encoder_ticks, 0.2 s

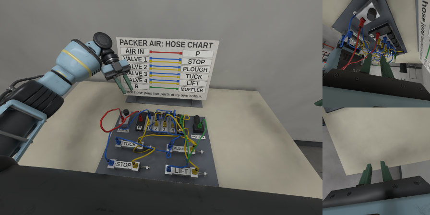R joints 134 75 -99 83 104 -101 99, 461 -522 247, -1 17 -98, 100 1 -1, 26. L joints 100 29 -61 56 114 -115 -98, 539 197 198, -51 -50 -70, 70 -71 0, 25. Torso joints 436. Base. Head 5 50. Camera 174 8 523, 64 6 -76, 9 -100 0
3577,2907,919,2989,3231,902,3172,26,3185,2377,1351,2688,3341,745,933,25,436,0,0,2048,2109,2615

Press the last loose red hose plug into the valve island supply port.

3577,2907,920,2988,3231,902,3171,26,3227,2348,1269,2691,3355,774,900,25,436,0,0,2048,2109,2615
